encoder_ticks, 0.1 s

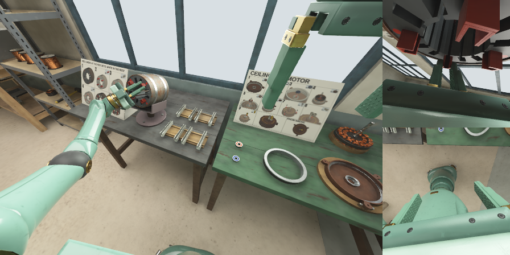R joints 137 35 -80 111 -97 135 -145, 322 -128 438, 0 0 -100, 0 -100 0, 110. L joints 51 28 1 48 146 -79 67, 686 345 242, 65 -71 27, 41 63 67, 15. Torso joints 311. Base. Camera 156 13 530, 70 12 -70, 16 -99 0
3607,2444,1143,3306,941,3585,396,110,2634,2364,2065,2591,3711,1153,2809,15,311,0,0,2048

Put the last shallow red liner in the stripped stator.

3607,2444,1141,3304,940,3585,394,110,2634,2363,2065,2591,3707,1159,2806,0,311,0,0,2048
